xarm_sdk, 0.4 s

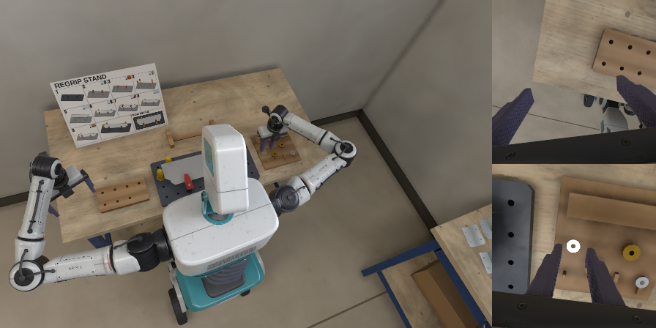R 396 -404 34, 0 0 -100, -4 -100 0, 36. L 354 422 169, 1 0 -100, 35 -94 0, 128. Base. Camera -234 197 1328, 39 -32 -87, -40 -90 15
right.set_servo_cartesian([396.1, -403.8, 33.7, -179.8, 0.1, -2.4])
right.set_gripper_position(240)
left.set_servo_cartesian([353.8, 422.0, 168.9, 179.7, -0.3, 20.7])
left.set_gripper_position(849)
base.move(0.0, 0.0, 0.0)

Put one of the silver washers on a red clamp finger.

right.set_servo_cartesian([396.9, -402.9, 12.1, -180.2, -0.3, -2.8])
right.set_gripper_position(307)
left.set_servo_cartesian([353.7, 422.0, 168.9, 179.7, -0.3, 20.7])
